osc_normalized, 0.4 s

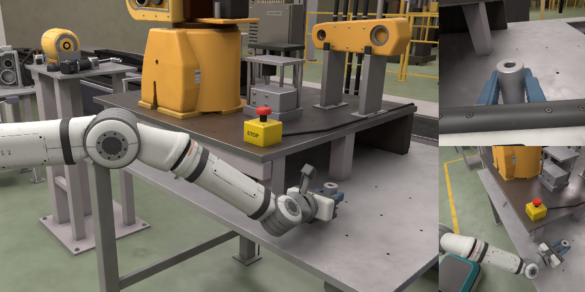R 368 -850 52, 78 -62 -12, -62 -78 0, 33. Camera -626 -640 505, 95 6 -32, 7 -100 0

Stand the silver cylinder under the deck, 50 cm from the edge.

[0.003, -0.002, 0.018, 0.000, 0.000, 0.000, 0.60]
